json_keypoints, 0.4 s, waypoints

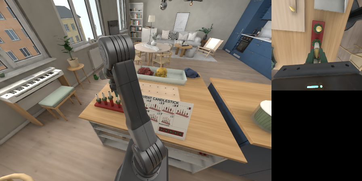R 447 334 204, 0 -1 -100, -98 -19 1, 18. Base. Head 15 40. Camera -87 23 755, 74 19 -64, 25 -97 0
{"arm": {"points": [447.7, 335.7, 324.2, 465.8, 337.9, 204.1, 428.7, 330.7, 204.3]}, "base": [0.0, 0.0, 0.000], "head": [0.256, 0.700]}

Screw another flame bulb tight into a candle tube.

{"arm": {"points": [449.0, 336.1, 324.4, 462.1, 324.7, 204.4, 434.8, 346.2, 204.4]}, "head": [0.253, 0.700]}
